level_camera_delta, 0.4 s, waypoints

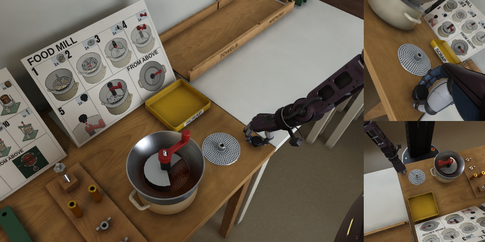R 228 779 522, 0 100 0, -93 0 36, 28, tips 12 18 105, 21 58 105, 5 58 105, -8 36 47, -18 35 43. Base. Camera 804, 0 79 61, 100 0 0

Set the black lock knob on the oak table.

R500502499500500500509t500495500i500505500m500505500r500499501l500500501 B500500500
